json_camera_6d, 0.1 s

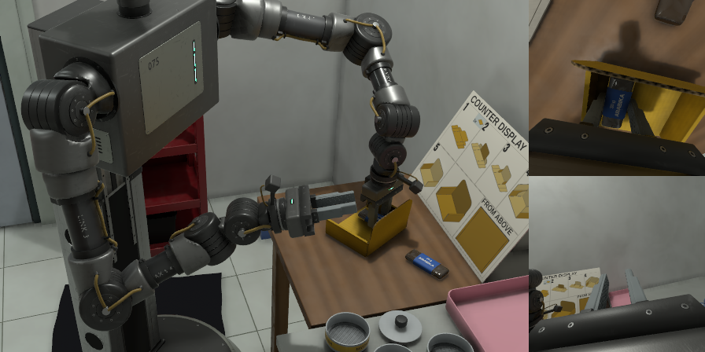R 162 51 1364, 98 -18 -12, -2 49 -87, 30. L 287 108 1798, -1 82 57, -72 40 -58, 39. Camera 1142, 1 -82 -57
{"right": {"position": [0.162, 0.051, 1.364], "rotation": [-0.215, -0.854, -0.473, -0.017, 0.487, -0.873], "gripper": 0.030}, "left": {"position": [0.287, 0.108, 1.798], "rotation": [0.699, 0.417, -0.581, -0.715, 0.396, -0.576], "gripper": 0.039}}

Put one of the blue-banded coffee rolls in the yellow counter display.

{"right": {"position": [0.162, 0.050, 1.363], "rotation": [-0.216, -0.854, -0.473, -0.017, 0.487, -0.873], "gripper": 0.030}, "left": {"position": [0.288, 0.112, 1.801], "rotation": [0.699, 0.417, -0.581, -0.715, 0.396, -0.576], "gripper": 0.054}}
